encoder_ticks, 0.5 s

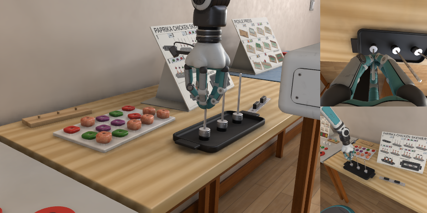R joints 11 23 131 0 26 130, 443 -71 102, 1 0 -100, -78 -62 0, 0, tips 0 -7 146, 7 -1 147, 4 7 147, -5 7 145, -7 -4 146. Torso joints 780. Base. Camera 17 628 334, 61 -74 -29, -77 -63 0
2171,2304,3538,2053,2346,3531,0,0,-7,146,7,-1,147,4,7,147,-5,7,145,-7,-4,146,780,0,0,2048

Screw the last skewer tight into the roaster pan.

2170,2301,3540,2046,2346,3942,29,2,17,128,-21,9,124,-20,-17,120,12,-22,117,25,10,117,780,0,0,2048
